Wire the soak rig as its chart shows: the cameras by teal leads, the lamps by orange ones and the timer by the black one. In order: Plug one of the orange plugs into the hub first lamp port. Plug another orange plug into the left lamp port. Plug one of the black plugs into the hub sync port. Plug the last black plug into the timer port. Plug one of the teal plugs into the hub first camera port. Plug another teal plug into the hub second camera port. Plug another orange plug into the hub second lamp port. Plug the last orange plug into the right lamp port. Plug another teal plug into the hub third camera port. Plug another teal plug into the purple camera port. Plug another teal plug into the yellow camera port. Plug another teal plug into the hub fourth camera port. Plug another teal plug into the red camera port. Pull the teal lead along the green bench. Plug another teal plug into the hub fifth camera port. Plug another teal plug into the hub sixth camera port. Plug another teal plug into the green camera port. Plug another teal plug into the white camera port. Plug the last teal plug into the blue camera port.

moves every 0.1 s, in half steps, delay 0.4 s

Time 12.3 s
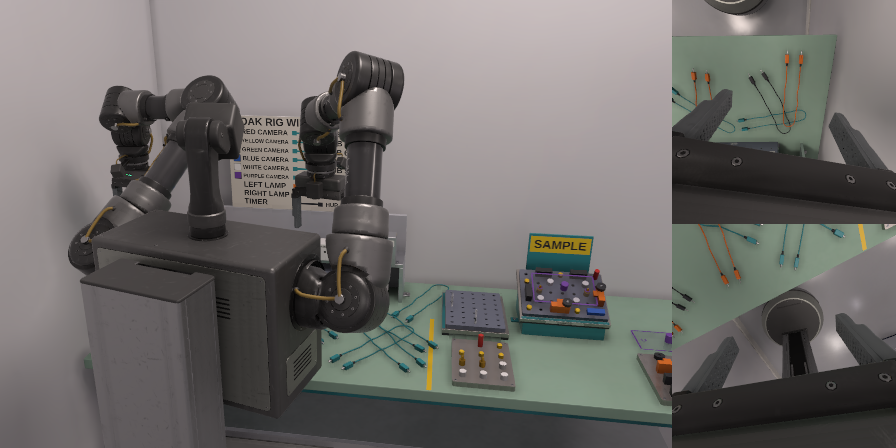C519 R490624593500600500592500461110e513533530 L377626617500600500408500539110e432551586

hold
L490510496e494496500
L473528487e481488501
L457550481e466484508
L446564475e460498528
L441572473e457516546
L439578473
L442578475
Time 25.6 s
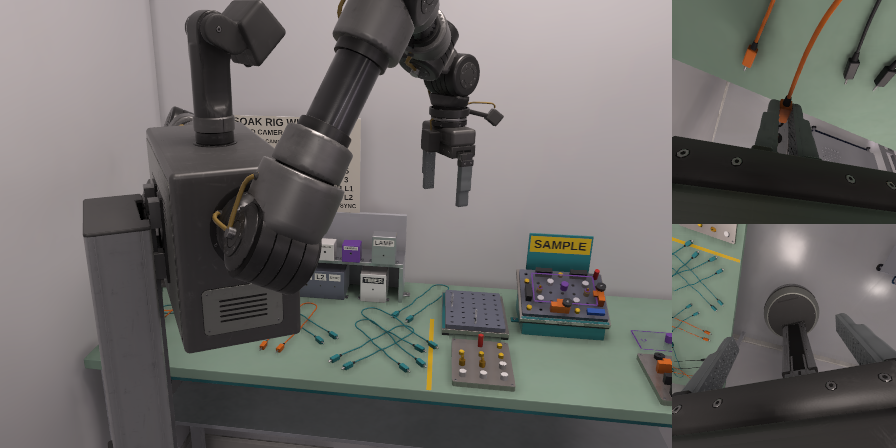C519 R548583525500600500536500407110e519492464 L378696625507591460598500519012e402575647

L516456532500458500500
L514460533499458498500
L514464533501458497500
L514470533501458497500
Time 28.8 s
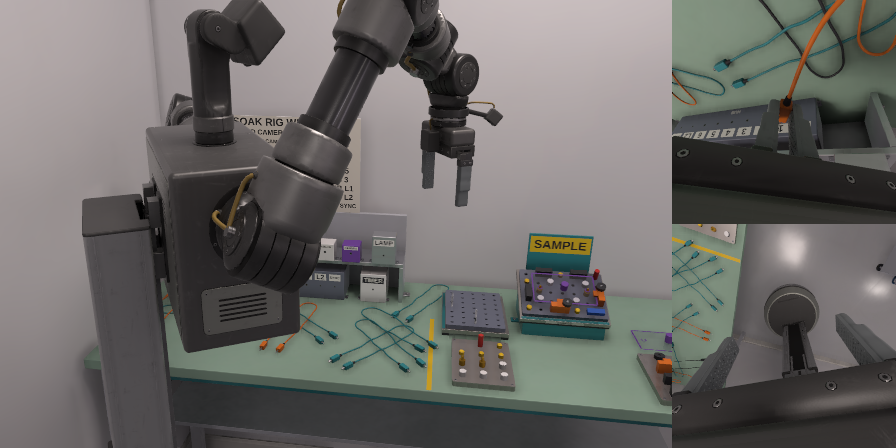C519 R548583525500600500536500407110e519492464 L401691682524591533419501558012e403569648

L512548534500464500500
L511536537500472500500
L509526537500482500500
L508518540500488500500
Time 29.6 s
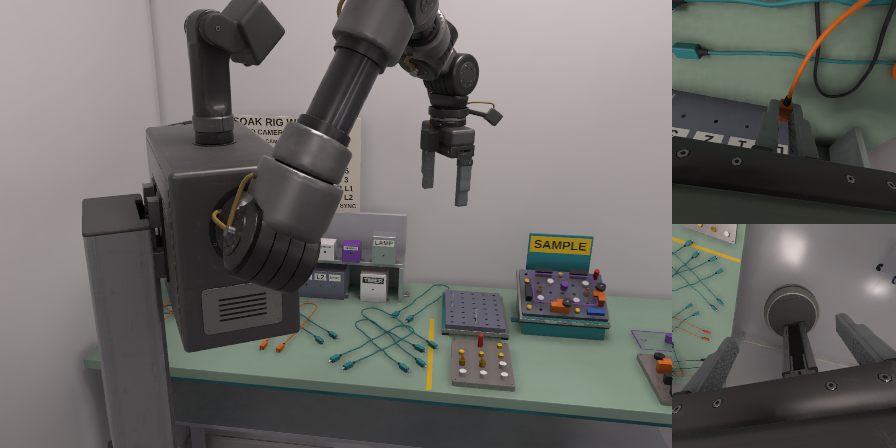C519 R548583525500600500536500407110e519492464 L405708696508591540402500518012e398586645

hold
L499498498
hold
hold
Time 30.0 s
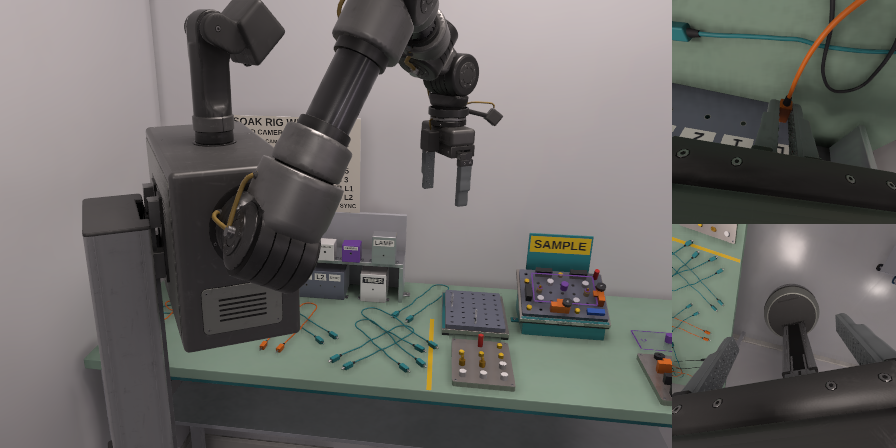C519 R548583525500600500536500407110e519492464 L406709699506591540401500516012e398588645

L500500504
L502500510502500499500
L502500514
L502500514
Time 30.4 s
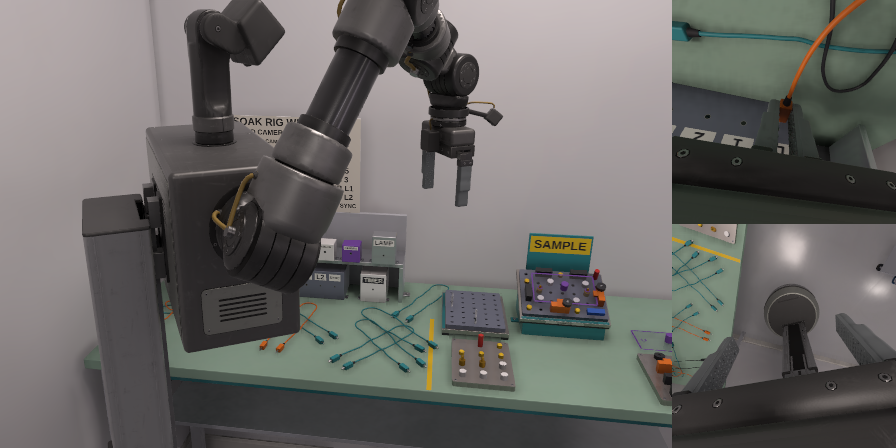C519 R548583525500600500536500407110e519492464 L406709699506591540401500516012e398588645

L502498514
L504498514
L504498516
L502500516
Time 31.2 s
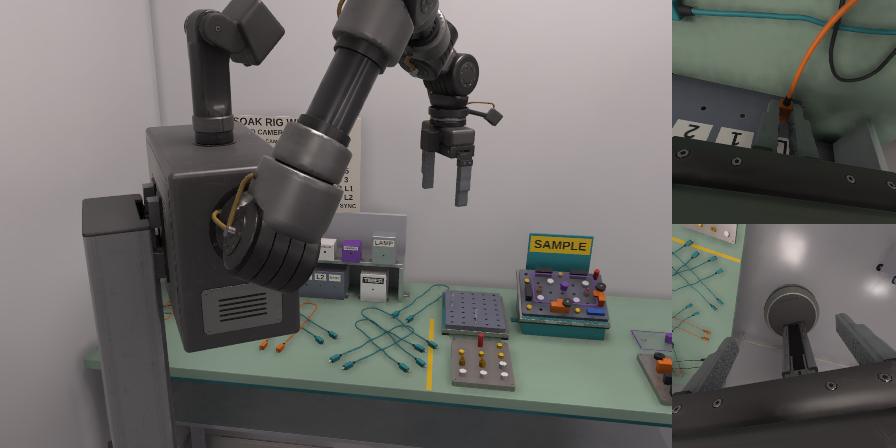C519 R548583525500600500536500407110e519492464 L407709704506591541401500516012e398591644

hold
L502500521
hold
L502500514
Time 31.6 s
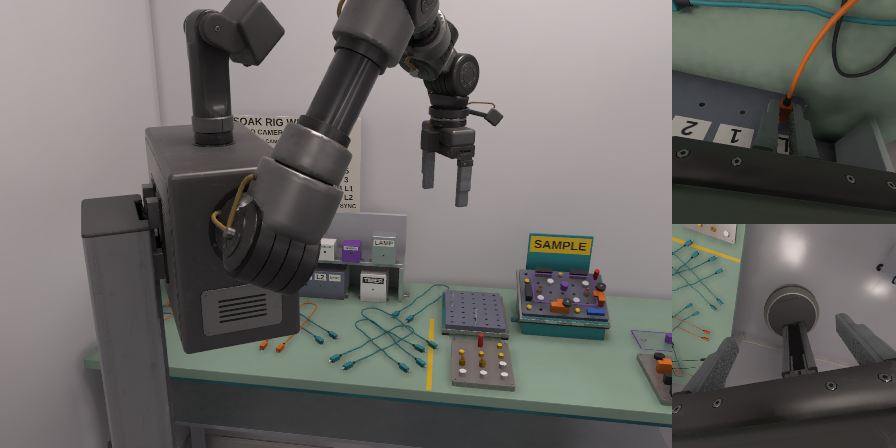C519 R548583524500600500536500407110e519492464 L407709706506592540401500516012e398593644

L500500506
L498500496
L500500494502500499500
hold
hold
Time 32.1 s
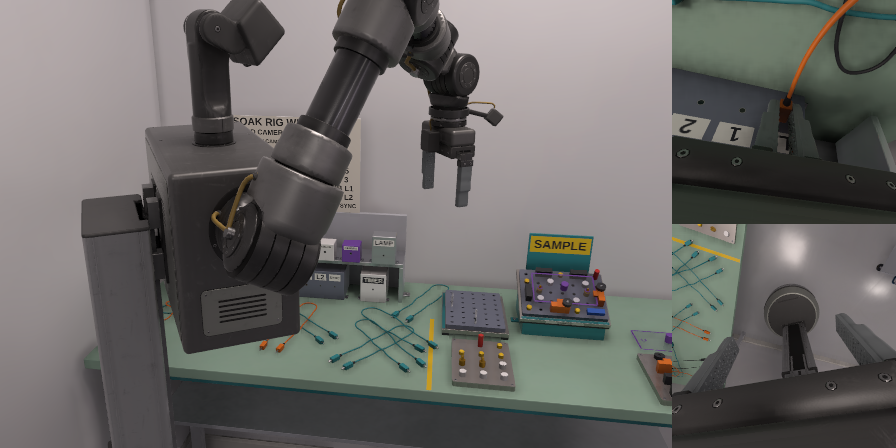C519 R548583524500600500536500407110e519492464 L407709706506591540401500516012e398593644

L500498496500500500513
hold
hold
L500498496
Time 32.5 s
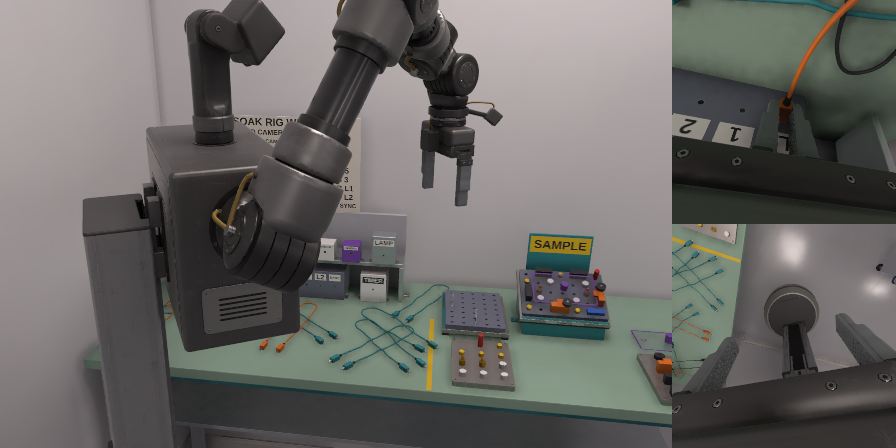C519 R548583525500600500536500407110e519492464 L407709706506591541401500516012e398592644

L498496496
L497480488
L494462476498500501505
L491454463494500500500
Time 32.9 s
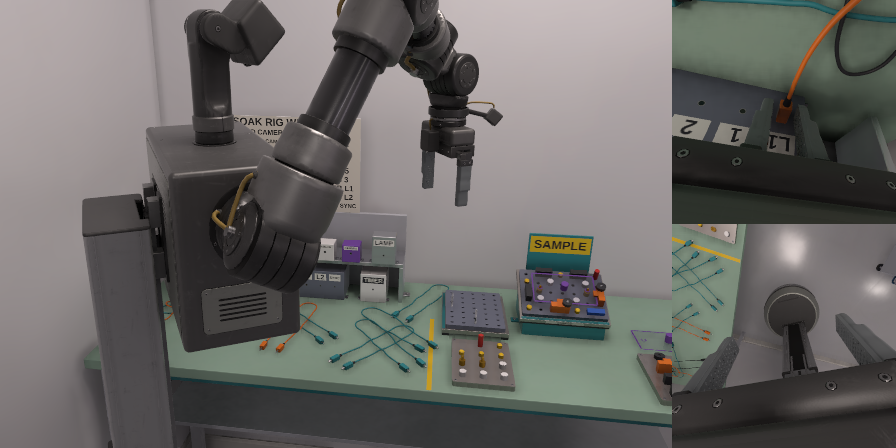C519 R548583525500600500536500407110e519492464 L407709706506591541401500516025e398592644

L484456452487500501500
L469466437477500503500
L457478427467500505500
L446486418459500506500
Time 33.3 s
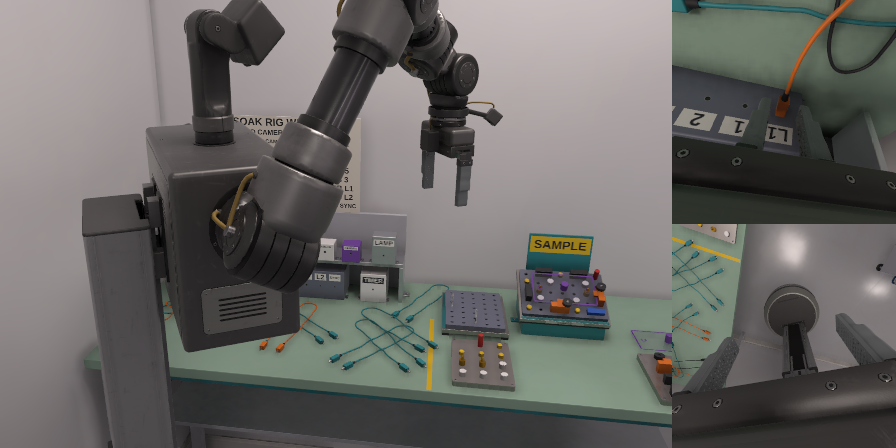C519 R548583525500600500536500407110e519492464 L406703702506592540401500516030e399583646

L443492415457500505500
L441496412457500505500
L442500407457500507500
L441502405457500507500
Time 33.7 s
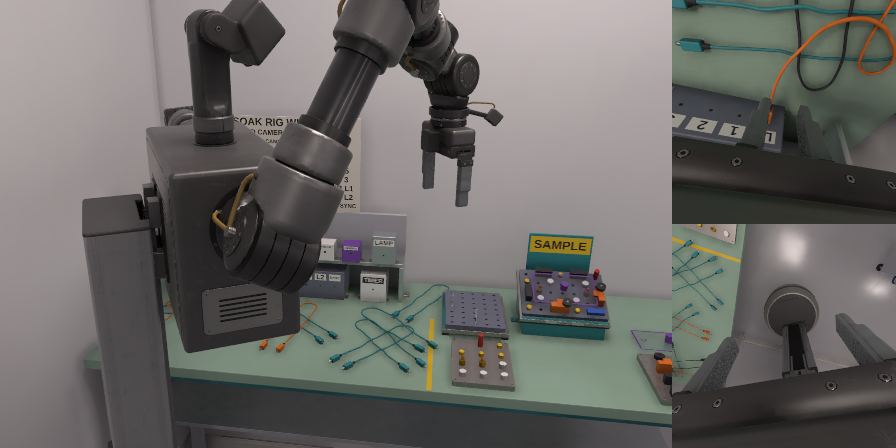C519 R548583525500600500536500407110e519492464 L398698688503598521401500516030e402572648

L439504406457500507500
L440508408457500505500
L441512410457500507500
L444516413457502507500
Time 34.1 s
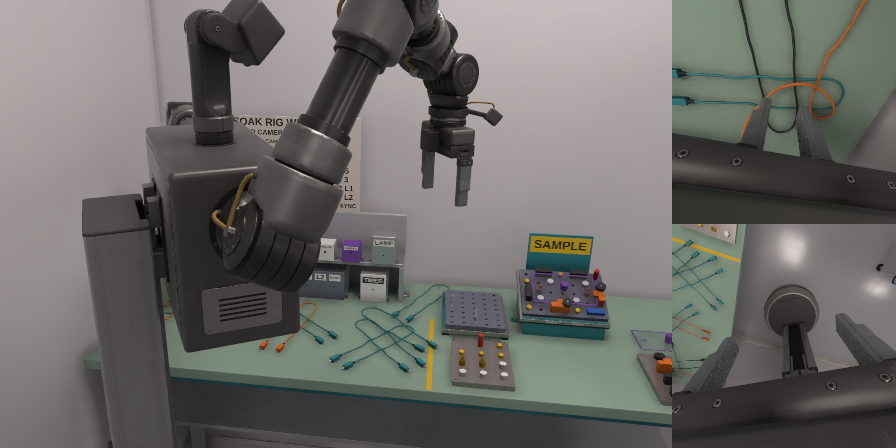C519 R548583525500600500536500407110e519492464 L386697670498600492401500516030e402571648

L445518415459502506500
L451518423461500505500
L456518432466500506500
L478512457477500503500
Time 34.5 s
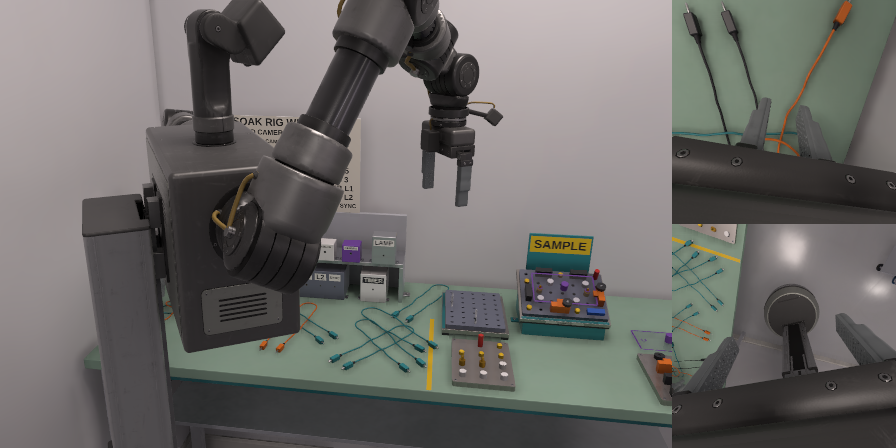C519 R548583525500600500536500407110e519492464 L374700652494593464401500516030e399578646

L492504482
hold
hold
hold
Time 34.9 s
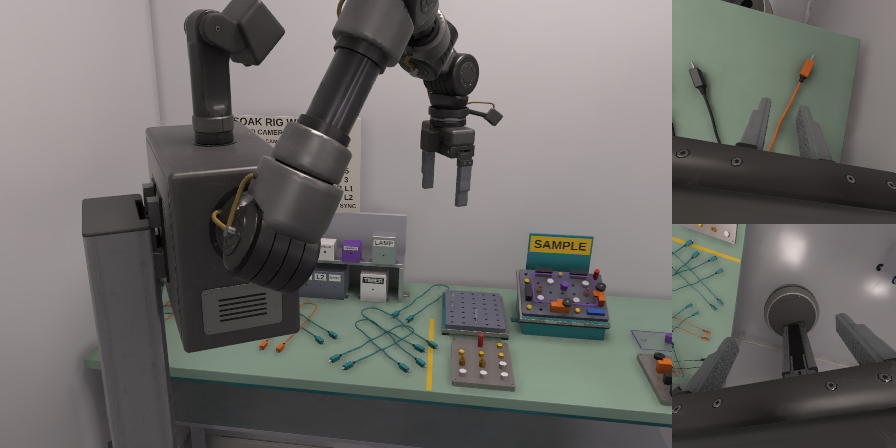C519 R548583525500600500536500407110e519492464 L366703639491582444401501516030e394590643

hold
L488510488513508499493
L480520474524516496500
L478524464532518493500
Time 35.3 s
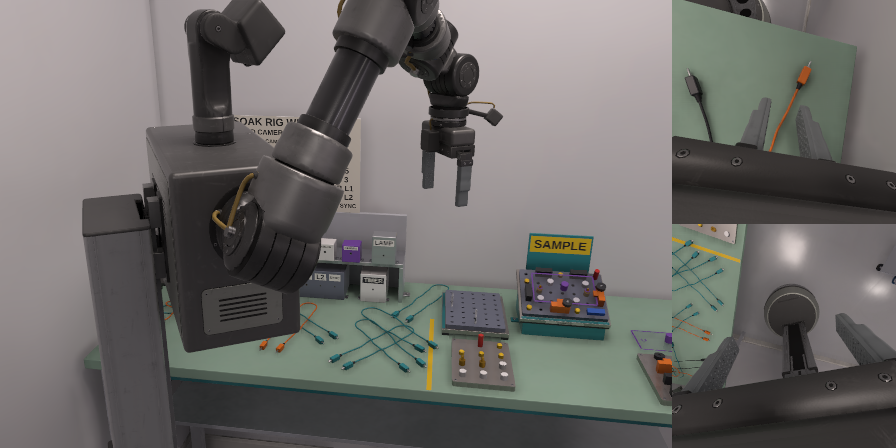C519 R548583525500600500536500407110e519492464 L366703639491582443401500516030e394591643

L481524465533518491500
L481524465533518491500
L482524466530518489500
L481524471525516492500
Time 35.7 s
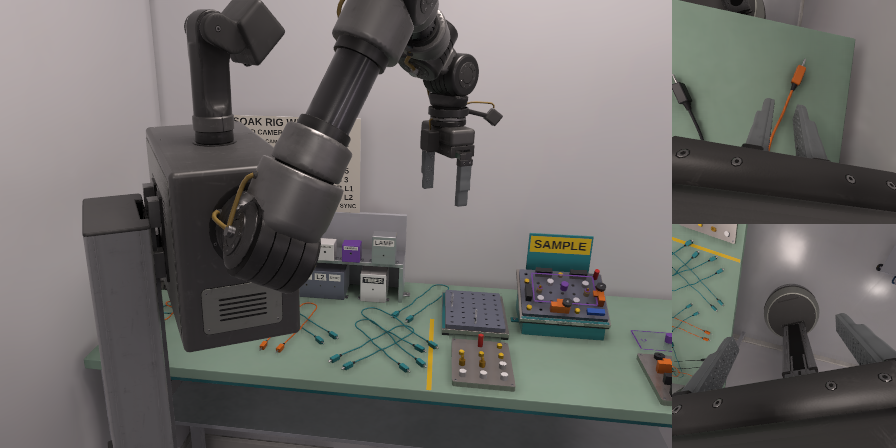C519 R548583525500600500536500407110e519492464 L363706635488589455403500525023e393586643

L484526476518512492500
L488526481511506495500
L493526483506502498500
L497526488
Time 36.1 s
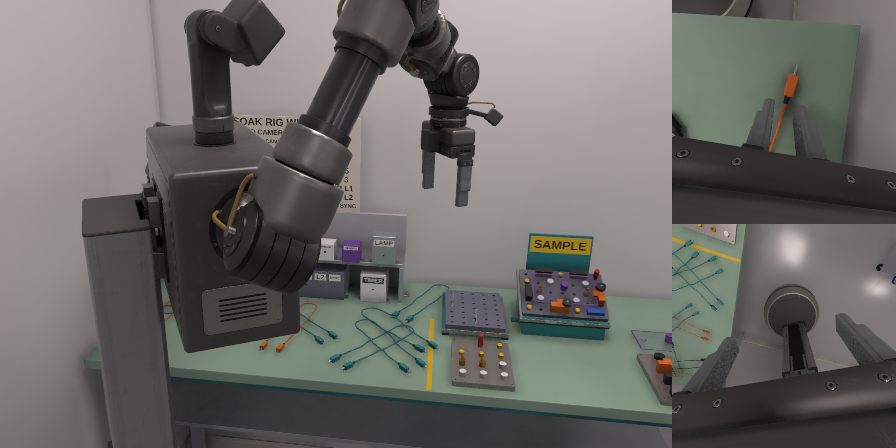C519 R548583525500600500536500407110e519492464 L359711628490596476407500536023e391585642

L498526490
L498516494
hold
hold
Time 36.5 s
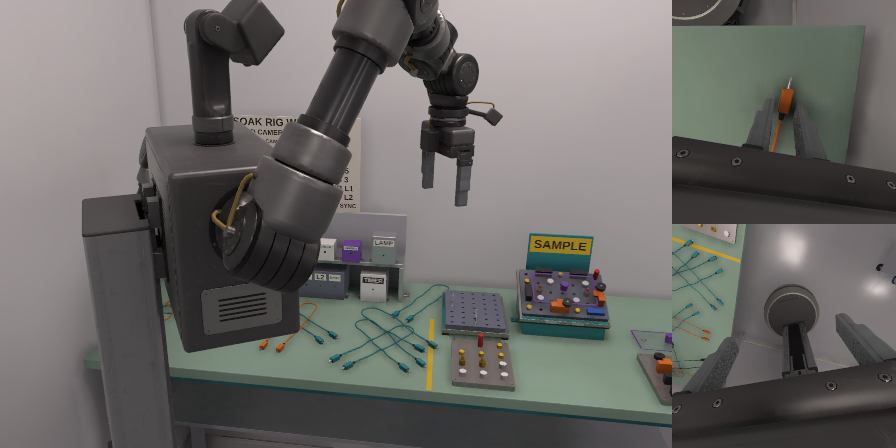C519 R548583525500600500536500407110e519492464 L357717625492598481408500539023e387590640

L500500500500500500477
hold
hold
hold
hold
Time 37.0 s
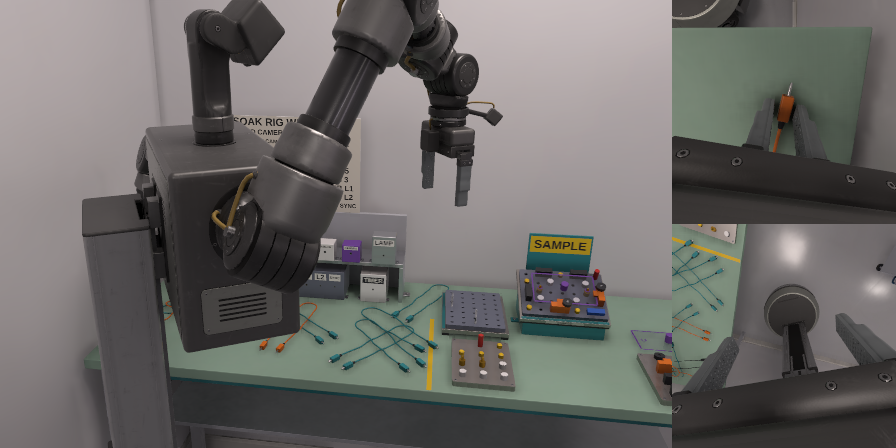C519 R548583525500600500536500407110e519492464 L357719625492598481408500539023e386592639

hold
L500470500500510500500
L500442500500518500500
L503428507500528500500
L506434515500534500500
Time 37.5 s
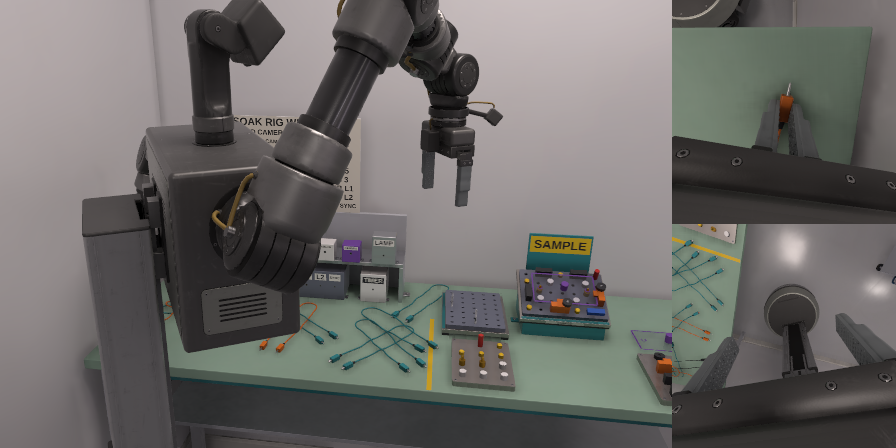C519 R548583525500600500536500407110e519492464 L357719625492598481408500539012e386592639

L507448523500540500500
L510462528500542500500
L511474532500542500500
L512478534500542500500
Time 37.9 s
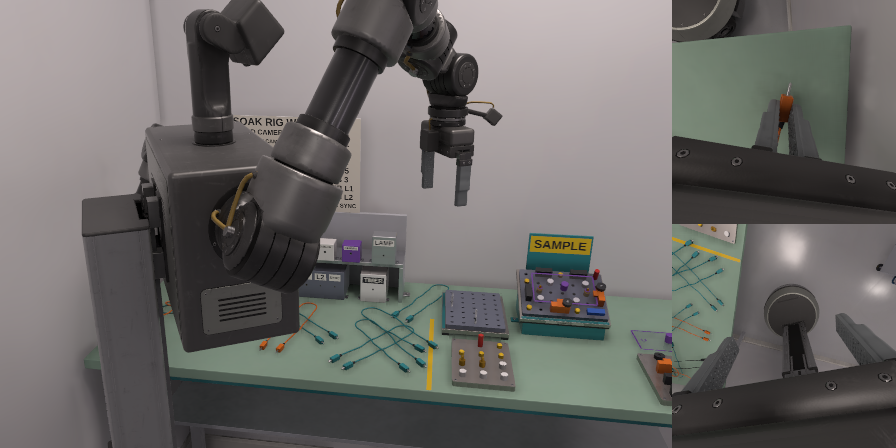C519 R548583525500600500536500407110e519492464 L357708626489598482414500552012e393582644

L513478536500540500500
L513478536500540500500
L513480536500540500500
L513480536500542500500
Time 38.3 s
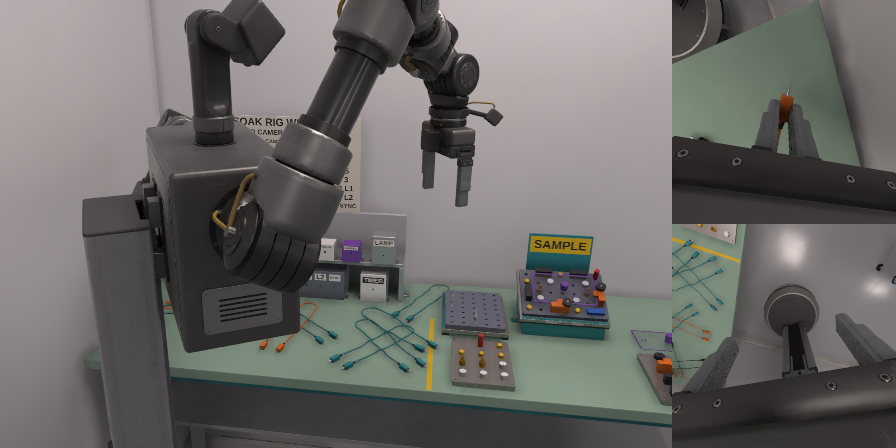C519 R548583525500600500536500407110e519492464 L359701631485598486433500574012e399576646

L513480536500542500500
L514480538500542500500
L513482536500540500500
L514482538500540500500
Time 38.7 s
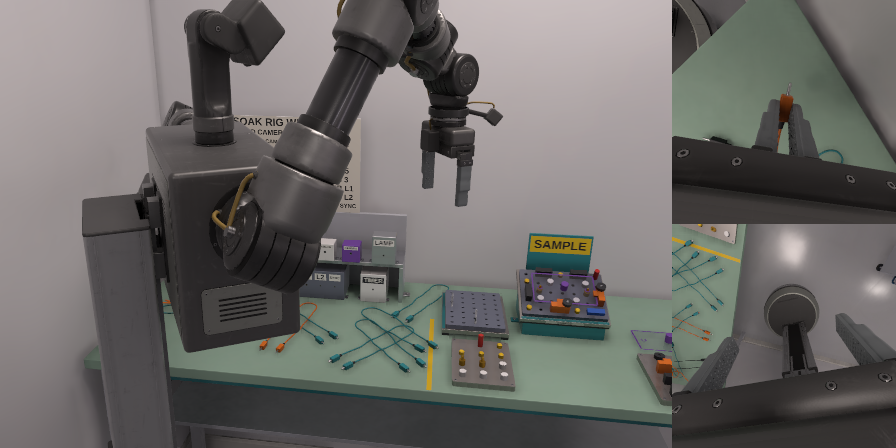C519 R548583525500600500536500407110e519492464 L362697639482598491456500590012e403572648

L514482538500540500500
L514482540501542502500
L514484538500540500500
L514484540500540500500
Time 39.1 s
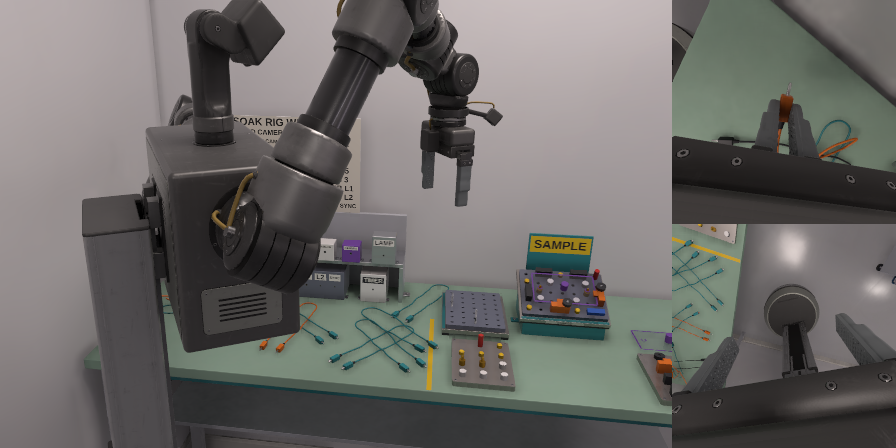C519 R548583525500600500536500407110e519492464 L365693646480598496483500599012e408568649

L513484540500540500500
L515484541502542499500
L515484541502542499500
L514484540500542500500
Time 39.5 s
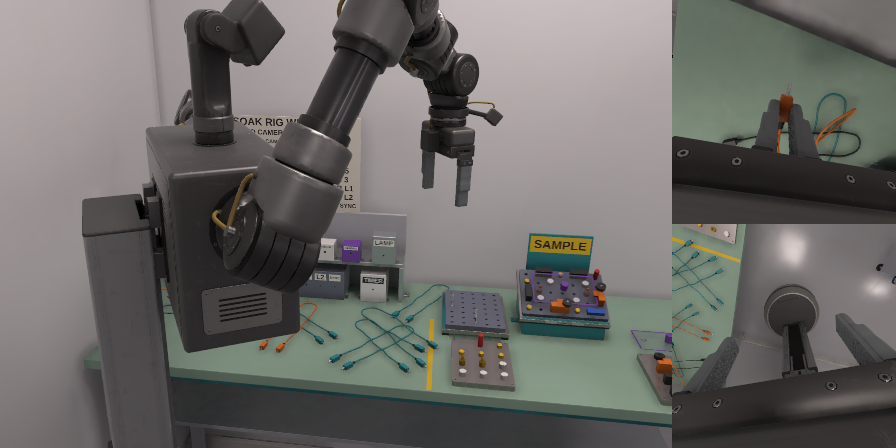C519 R548583525500600500536500407110e519492464 L367690654479598502512500599012e411565650

L514486540500540500500
L514486540500540500500
L514486540500540500500
L514486538500542500500
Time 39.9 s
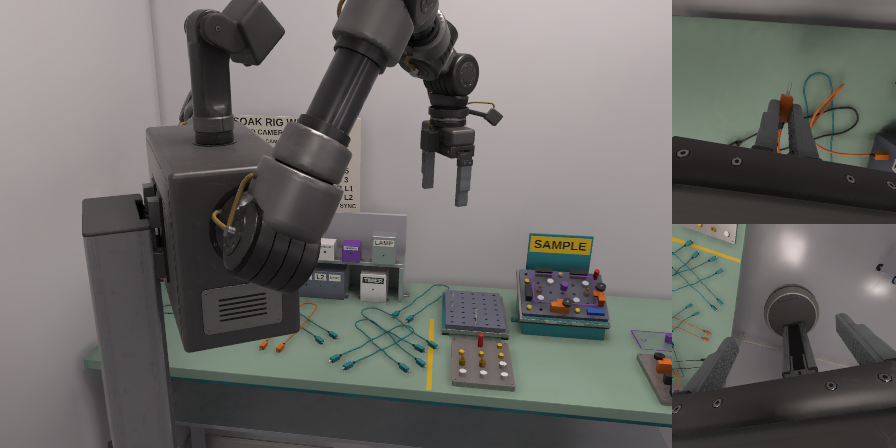C519 R548583525500600500536500407110e519492464 L370687662481598509540500592012e414563650

L514488538502542499500
L514488538502542499500
L514490538500540500500
L514490538500540500500
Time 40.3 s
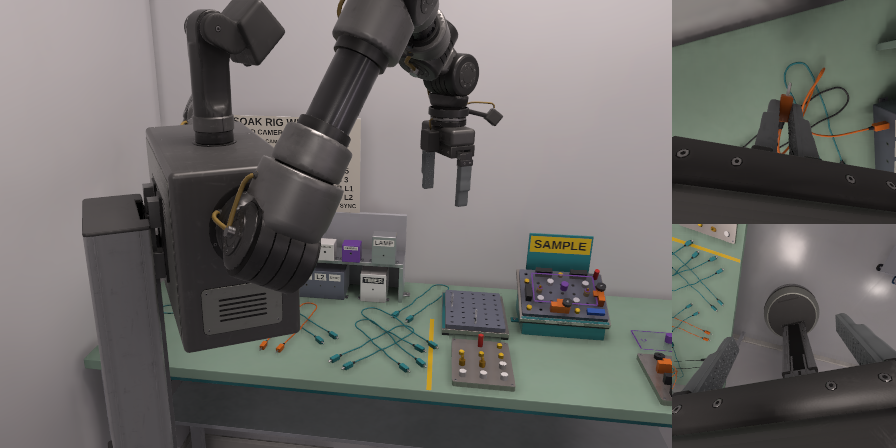C519 R548583525500600500536500407110e519492464 L373684670484598513564500577012e417562651

L514490538500542500500
L513492536502542499500
L513492536502542499500
L512494534500540500500
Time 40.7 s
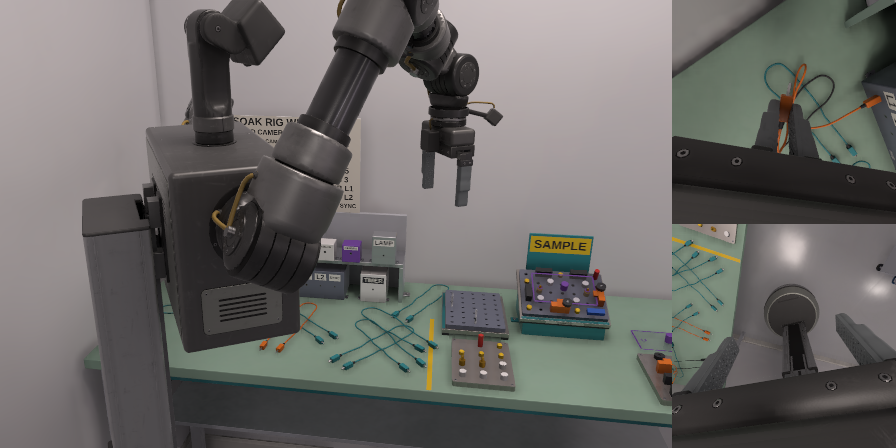C519 R548583525500600500536500407110e519492464 L376682678488598517583500555012e418563651

L514494533500540500500
L514496533500540500500
L513496536500540500500
L512496538500538500500
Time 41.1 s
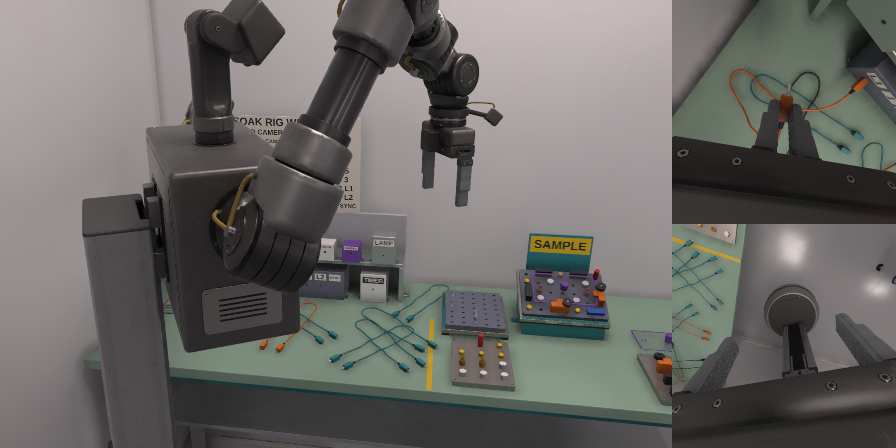C519 R548583525500600500536500407110e519492464 L379680685494598520596500529012e417564651

L511498541502532499500
L510500544502524499500
L508504544500516500500
L508506540500510500500
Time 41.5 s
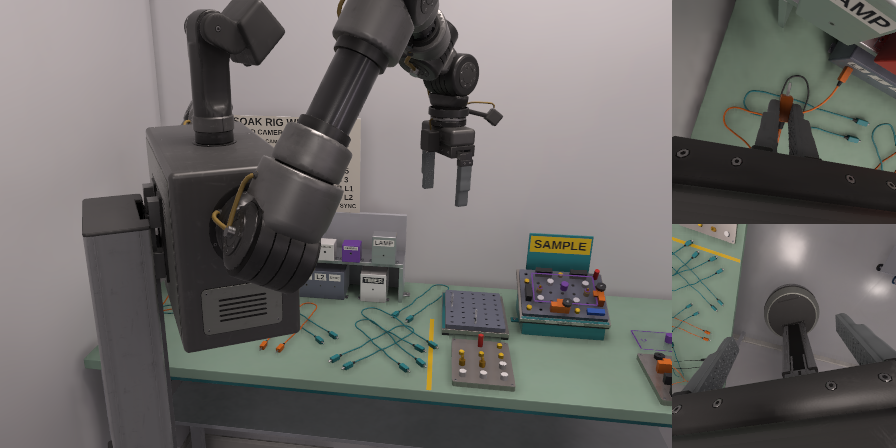C519 R548583525500600500536500407110e519492464 L382679692500598521600500501012e416566651

L504504524
L502500510
hold
hold
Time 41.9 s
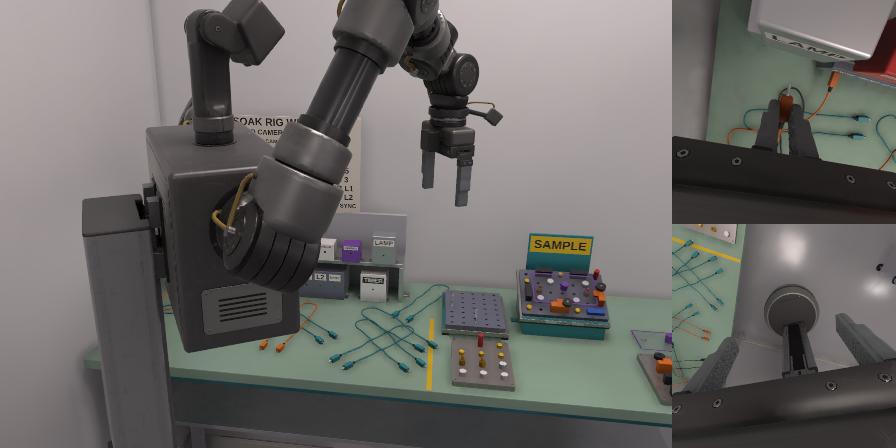C519 R548583525500600500536500407110e519492464 L384680701503598520599500486012e411570650

L500500500500502500500
L500500500
hold
L499500503
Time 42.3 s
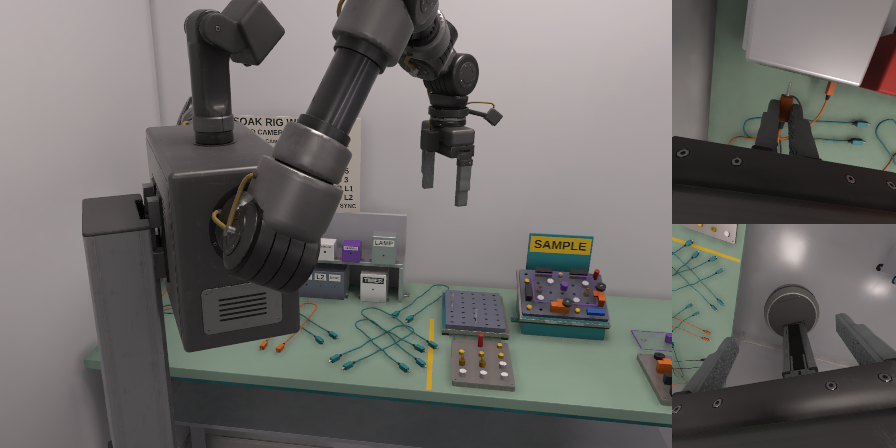C519 R548583525500600500536500407110e519492464 L384680703503598521599500485012e411571650

L499500509502500499500
L501500513
L502500514
L502500516
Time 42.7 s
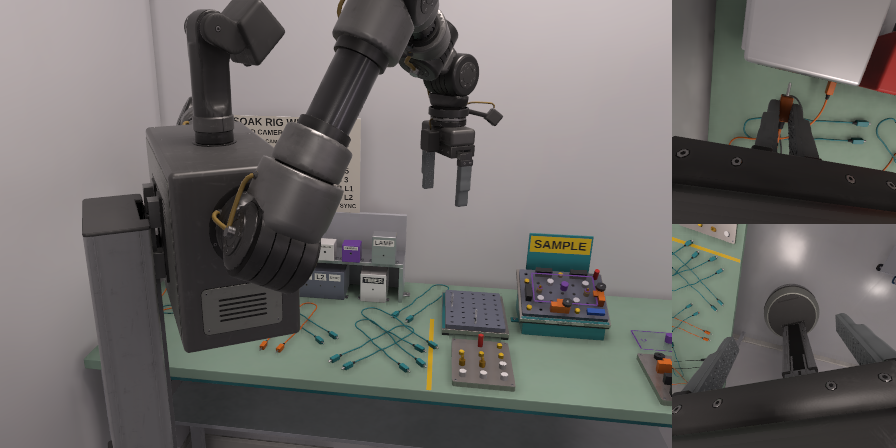C519 R548583525500600500536500407110e519492464 L384680703503598521599500484012e410571650

L502500516
L502500516503498501500
L502500521
L503500523503500501500
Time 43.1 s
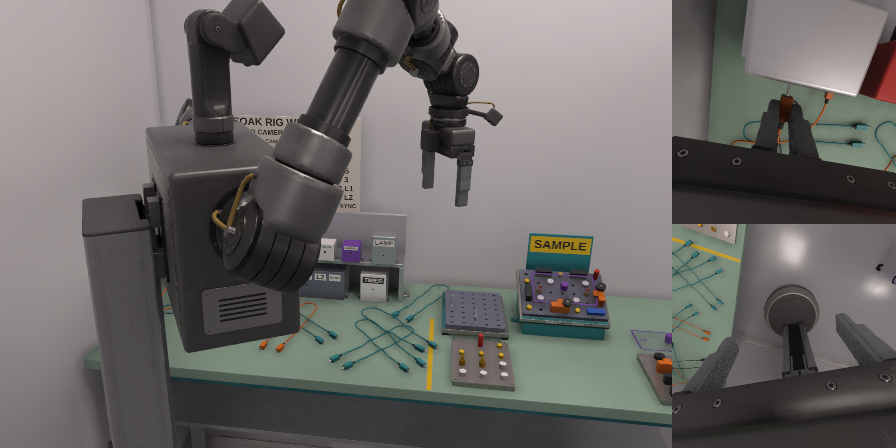C519 R548583525500600500536500407110e519492464 L384680706504598521599500484012e408572649

L502500525
L502500525
hold
L501500517
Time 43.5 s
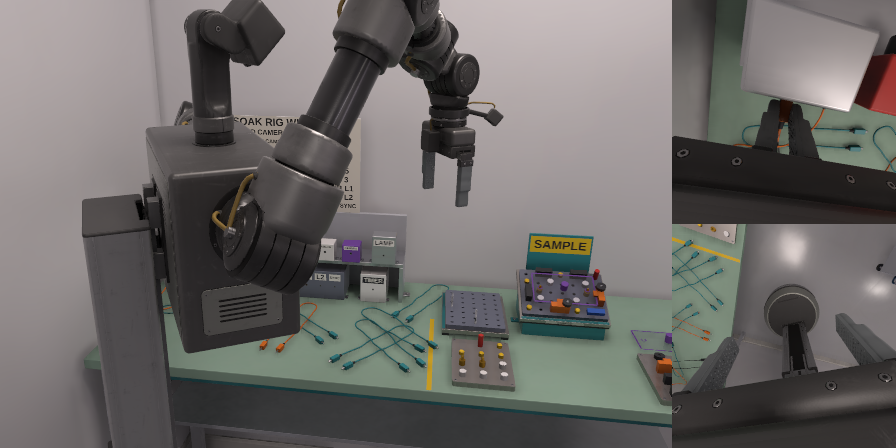C519 R548583524500600500536500407110e519492464 L385681708503598521599500484012e407574649

hold
L500500511
L498500501504500500500
L498500494503500501500
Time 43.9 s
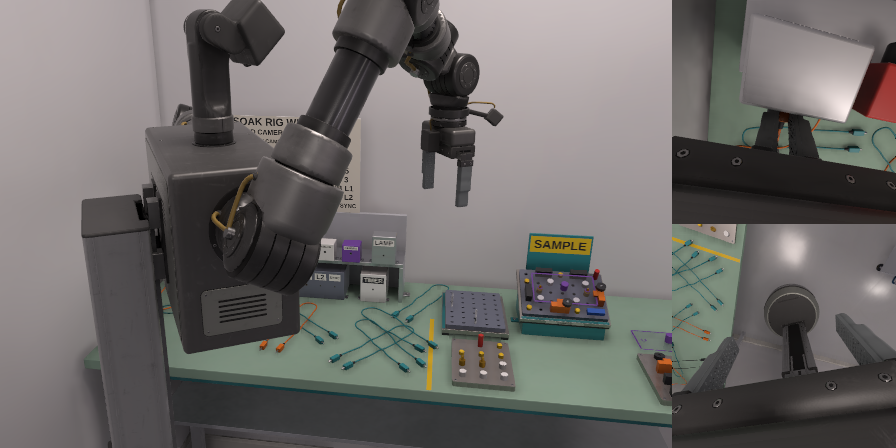C519 R548583524500600500536500407110e519492464 L385680709504598520599500484012e406575649

hold
hold
hold
hold
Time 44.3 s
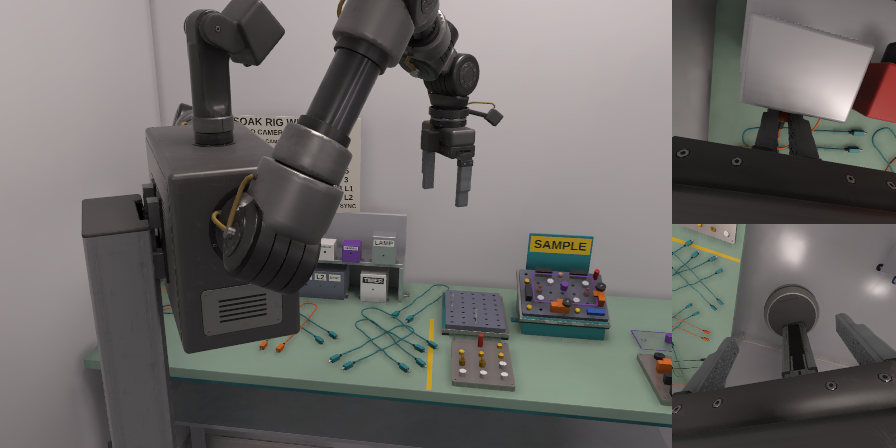C519 R548583525500600500536500407110e519492464 L385681709504598521599500484012e408573649

L500500494499500498513
hold
hold
hold
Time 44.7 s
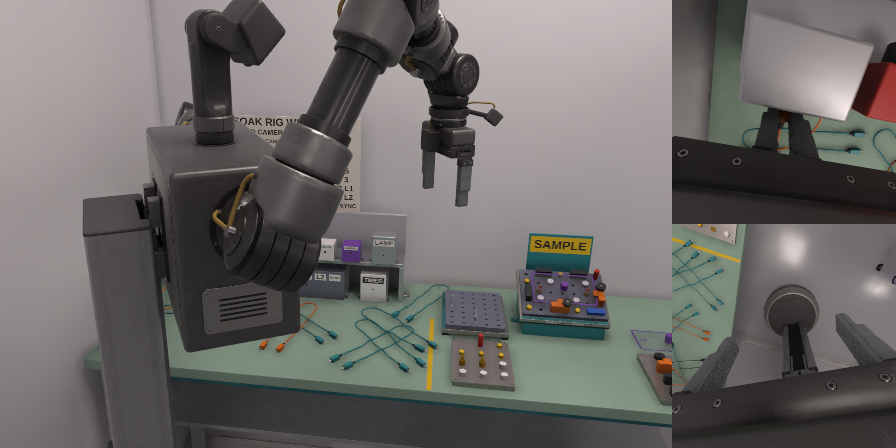C519 R548583525500600500536500407110e519492464 L385681709503598522599500484012e408573649

L498496496
L500482489
L498466479498500501505
L499458466496498502500
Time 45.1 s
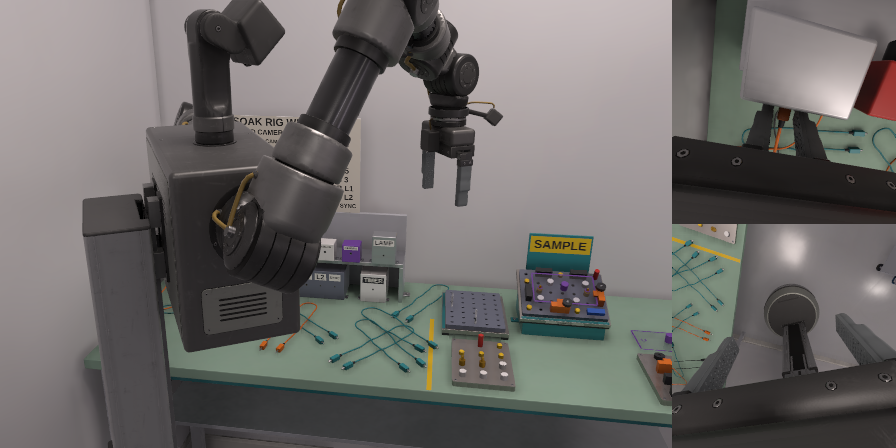C519 R548583525500600500536500407110e519492464 L385681709504598522599500484025e407573649

L500464454494494500500
L505484435487488501500
L509506418479480502500
L513522408473476503500
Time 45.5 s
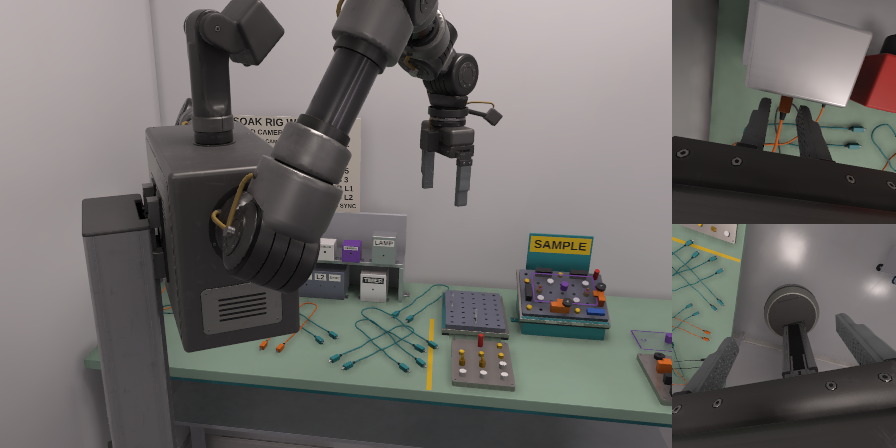C519 R548583525500600500536500407110e519492464 L384676706503598521599500484030e413568650

L516532402472476501500
L517540395471476499500
L516542394471476497500
L519544395472474496500
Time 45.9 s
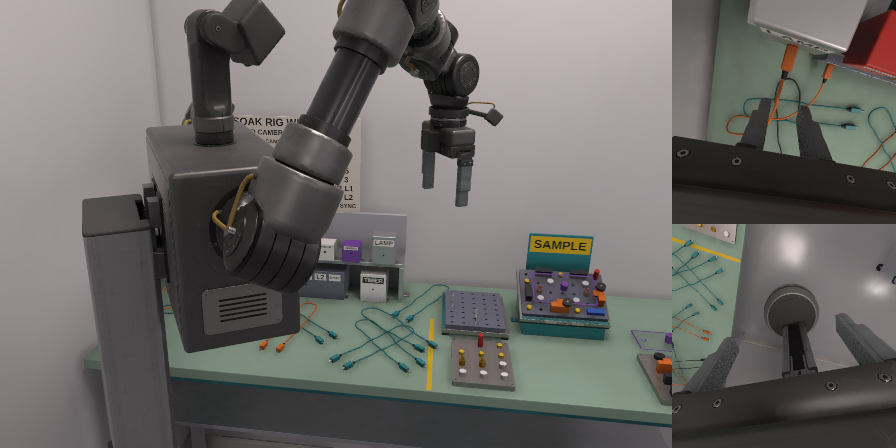C519 R548583525500600500536500407110e519492464 L385674692500599511600500494030e420564651

L517548395472476496500
L517552395474476496500
L517552400474476494500
L516554404475476491500
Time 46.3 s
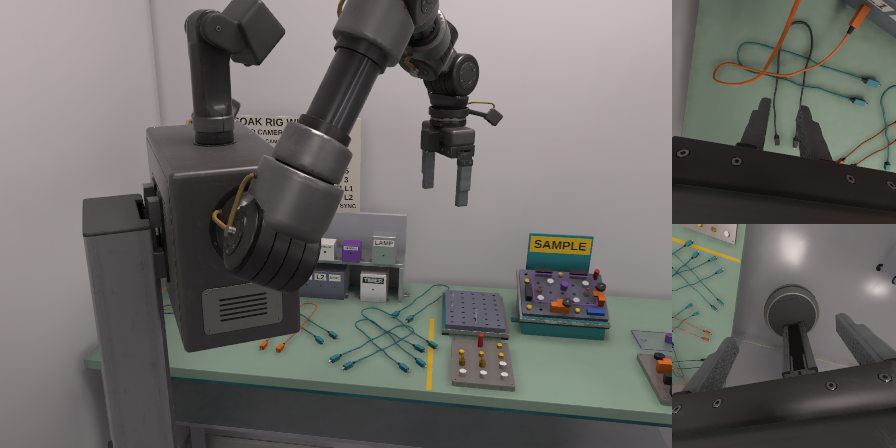C519 R548583525500600500536500407110e519492464 L388682672501600492599500511030e421565651

L515556411475476491500
L513550421477480492500e425534481
L511540437482484494500
L508524462490490496500
